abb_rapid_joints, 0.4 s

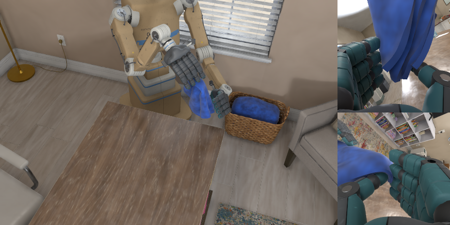R joints 71 21 91 25 -95 35, 775 -134 1153, 82 24 -53, 58 -28 77, 0, tips 0 -24 177, 43 2 183, 14 2 183, -14 2 183, -43 2 183. L joints 50 4 46 128 -45 -59, 807 -31 929, 59 -73 34, -50 -66 -56, 49, tips 0 40 180, 43 -35 184, 14 -35 184, -14 -35 184, -43 -35 184. Torso joints 367. Camera 1728 -751 2145, -61 31 -73, 45 89 0
T_ROB_R: MoveAbsJ [71.1,20.7,91.4,24.9,-95.3,35.2], vmax, fine, tool0;
T_ROB_R: g_MoveTo 0.3;
T_ROB_R: Set_thumb [0.0,-24.5,177.1];
T_ROB_R: Set_index [42.7,1.6,183.1];
T_ROB_R: Set_middle [14.2,1.7,183.1];
T_ROB_R: Set_ring [-14.2,1.7,183.1];
T_ROB_R: Set_little [-42.7,1.6,183.1];
T_ROB_L: MoveAbsJ [49.8,3.8,46.2,127.5,-44.8,-59.3], vmax, fine, tool0;
T_ROB_L: g_MoveTo 49.3;
T_ROB_L: Set_thumb [0.0,39.8,180.4];
T_ROB_L: Set_index [42.7,-35.3,183.7];
T_ROB_L: Set_middle [14.2,-35.3,183.7];
T_ROB_L: Set_ring [-14.2,-35.3,183.7];
T_ROB_L: Set_little [-42.7,-35.3,183.7];
Set_torso [367.3];

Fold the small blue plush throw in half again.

T_ROB_R: MoveAbsJ [71.1,20.8,91.4,24.9,-95.3,35.3], vmax, fine, tool0;
T_ROB_R: g_MoveTo 0.0;
T_ROB_R: Set_thumb [0.0,-7.8,171.2];
T_ROB_R: Set_index [42.7,-7.1,178.9];
T_ROB_R: Set_middle [14.2,-7.1,178.9];
T_ROB_R: Set_ring [-14.2,-7.1,178.9];
T_ROB_R: Set_little [-42.7,-6.5,178.6];
T_ROB_L: MoveAbsJ [49.2,3.4,46.7,127.3,-44.7,-59.4], vmax, fine, tool0;
T_ROB_L: g_MoveTo 23.9;
T_ROB_L: Set_thumb [0.0,24.1,177.4];
T_ROB_L: Set_index [42.7,-26.6,181.6];
T_ROB_L: Set_middle [14.2,-26.6,181.6];
T_ROB_L: Set_ring [-14.2,-26.6,181.6];
T_ROB_L: Set_little [-42.7,-26.6,181.6];
